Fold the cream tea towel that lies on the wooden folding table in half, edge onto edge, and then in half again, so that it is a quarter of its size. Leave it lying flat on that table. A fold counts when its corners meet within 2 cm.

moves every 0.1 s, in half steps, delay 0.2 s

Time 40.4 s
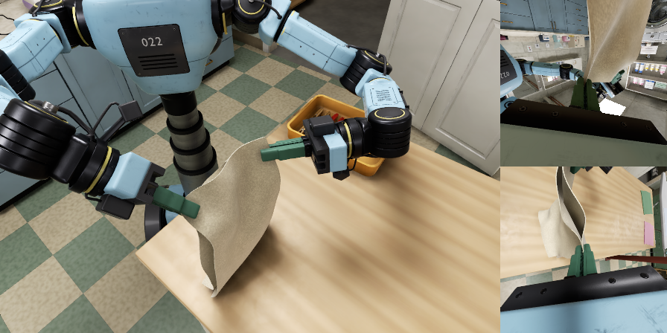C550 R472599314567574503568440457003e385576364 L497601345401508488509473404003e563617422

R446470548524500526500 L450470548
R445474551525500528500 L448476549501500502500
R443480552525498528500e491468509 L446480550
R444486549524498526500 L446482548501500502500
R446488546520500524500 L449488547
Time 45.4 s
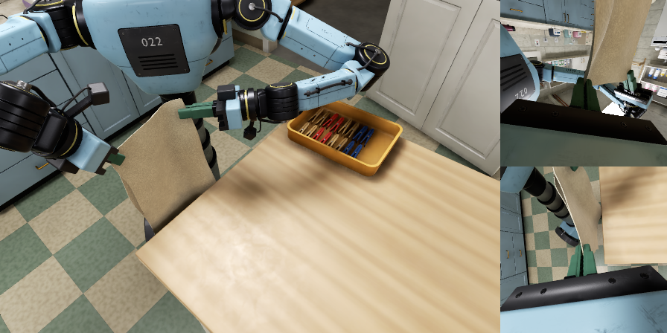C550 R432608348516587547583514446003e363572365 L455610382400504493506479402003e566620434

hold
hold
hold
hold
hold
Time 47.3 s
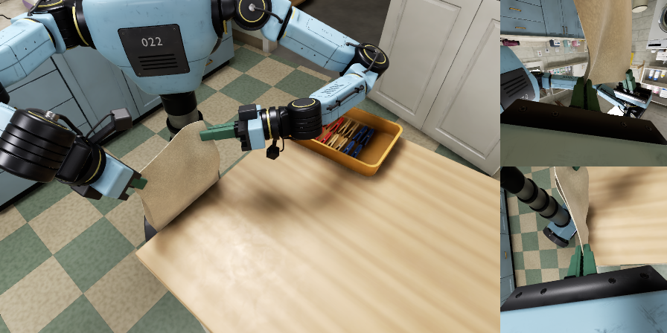C550 R443616338523588541583505444003e374576364 L468617371401512494503472404003e565621435

R540514463487500486500 L544514461496500495500e499496489
R540512463488500484500 L544514461496500495500
R541512465486502485500 L544514461496500495500
R543512464485502483500 L544512461496500495500
R543512464485500483500 L542512462496498495500
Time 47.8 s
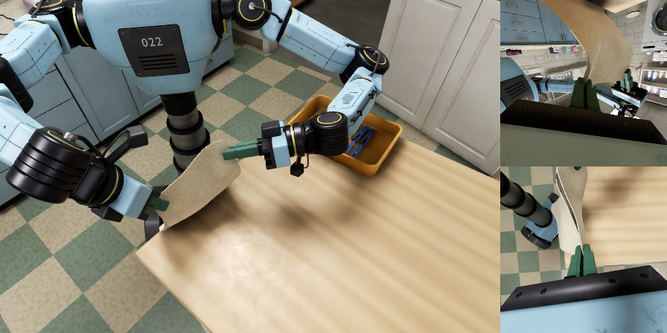C550 R454620328534589532582489445003e383579364 L480621361402516493501468405003e565621433

R540512463484500481500 L541512460496498495500
R540510463482500480500 L544514461496500497500
R540512463482500480500 L542512462496500497500
R541512465482502480500 L540512463496500495500
R540510468483502479500 L539512466e494492478
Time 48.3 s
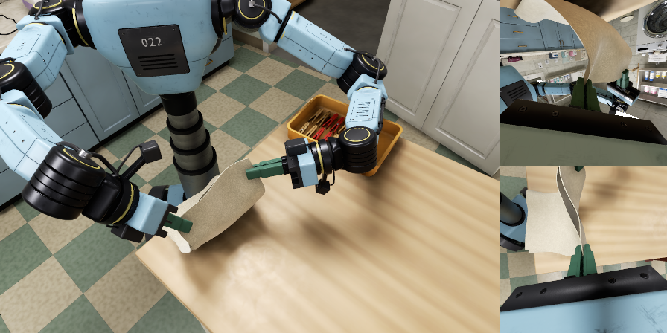C550 R465623319549585519579467448003e389582364 L492625350402519492501465406003e563622428

R534510470484500481500 L534510468496498497500e493494481
R531510472485500483500 L531510472
R526508476486500485500 L526510476
R515504486 L515504486499500498500
L505500496
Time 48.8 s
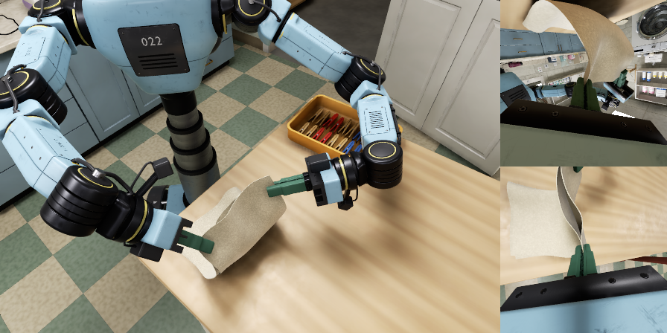C550 R475626311563578507571447454003e394587365 L502628342403521491501462407003e560622422

hold
hold
R500500500499500498500
R500502500 L500504500497500499500
R497518504496500497500 L499516503496500495500
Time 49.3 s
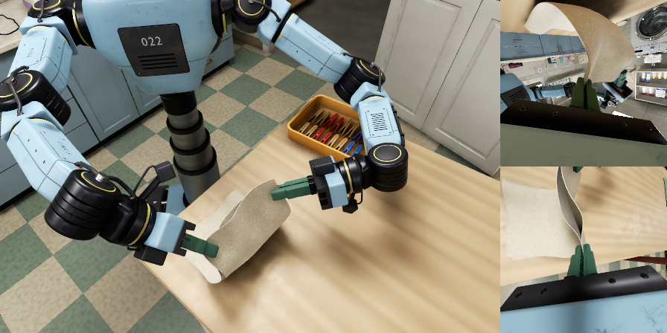C550 R476627310565576505570444456003e394588365 L503628341403522490500462408003e560622421

R494534510496500495500 L497532508491500491500
R487540515494500492500 L491538513486500485500
R482540518493500490500 L487538515482500480500
R480538523493500490500e432526497 L484536519480500476500
R478536524491500491500 L482532522478502473500
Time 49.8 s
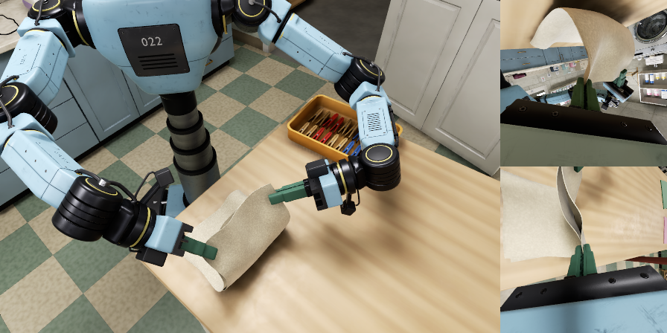C550 R475634312568573502567439458003e386593364 L502635343405530488497455411003e560623423

R476532525492500493500 L480528523476502474500
R475532526494500492500 L479526521477500475500
R475532526494500492500 L479526521479500475500e518480523
R475532526494500492500 L477526522478500473500
R475530526494500492500 L476524525478500473500
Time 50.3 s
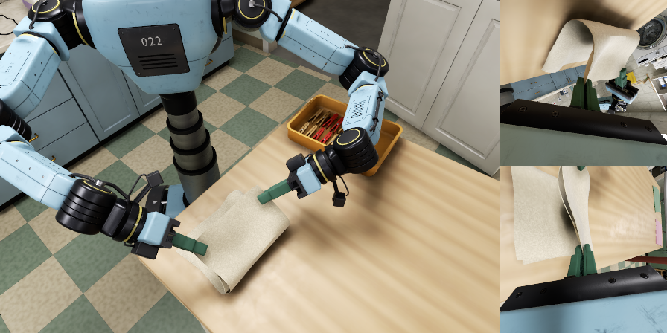C550 R467644319574567496561430463003e366601364 L496644349416550480482439423003e565619431

R473528526495500494500 L475522526479500475500
R474528524495500494500 L474522524480502476500
R475528523497498493500 L475520523481502478500
R478524519497498495500 L477518522482500482500
R482520518496500497500 L482516518487500486500
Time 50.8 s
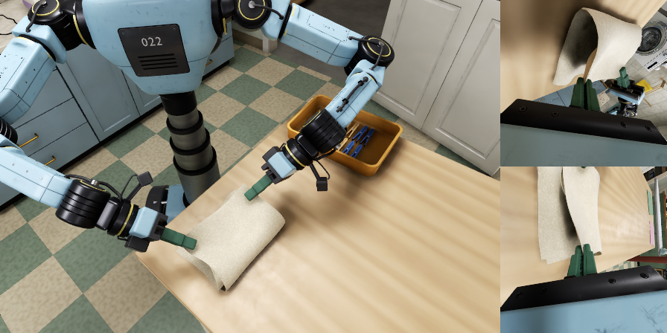C550 R460652326578562494557425466003e354607368 L489650355430564469466431436003e568616435

R489512510 L489510510494500492500
hold
L500500500
hold
hold
hold
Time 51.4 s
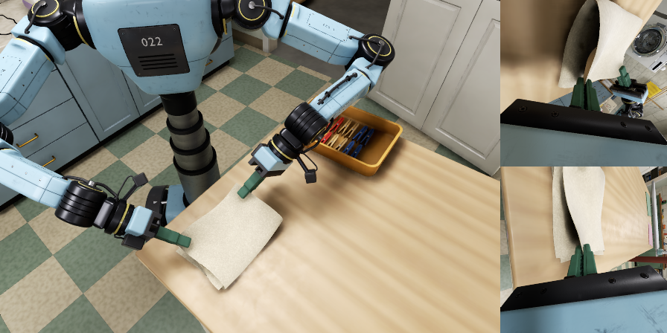C550 R458655328579561493556424467003e351609369 L486652357434567465462430440003e568615436

R499504503 L499504503496500495500
R498508505 L498506505490500494500
R497512508 L497508508489500492500
R496510506499500498500 L497508508491500491500
R498510505 L495508507491502491500
R497510504 L496508506492502493500
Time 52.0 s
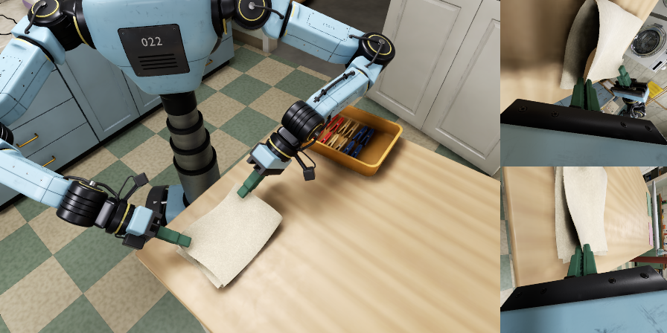C550 R457656329579561493556424468003e350610370 L486653358437567461459429443003e568615437

L498504505494500496500
hold
L500500500
R500500500
R500500500500500500513 L500500500500500500513
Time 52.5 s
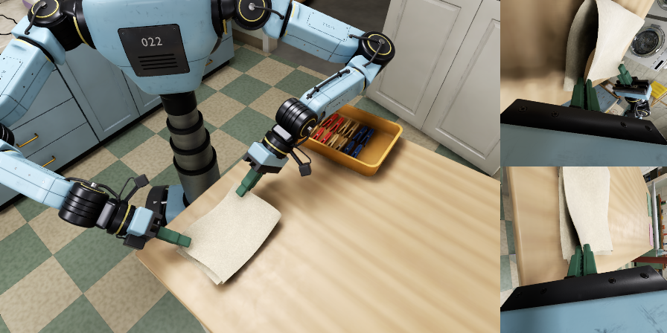C550 R457658330579561493556423468003e350611370 L485655360441568457455428448003e568615438

hold
hold
hold
R498500501 L501500502
R487498502 L508494507
